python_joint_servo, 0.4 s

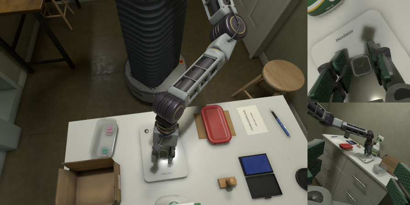R joints 2 30 9 135 -72 73 -48, 413 -121 318, 14 99 -9, 99 -13 9, 112. L joints 46 55 -38 70 -131 72 35, 705 590 51, 37 21 -91, 50 -87 0, 40. Torso joints 333. Camera 821 656 735, -35 -30 -89, -61 79 -3
right.servo_j([0.027, 0.524, 0.155, 2.349, -1.255, 1.280, -0.832])
right.gripper.move(0.112)
left.servo_j([0.806, 0.957, -0.670, 1.217, -2.284, 1.264, 0.603])
left.gripper.move(0.040)
torso.move(0.333)

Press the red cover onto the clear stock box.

left.servo_j([0.820, 0.962, -0.667, 1.224, -2.278, 1.285, 0.600])
left.gripper.move(0.051)
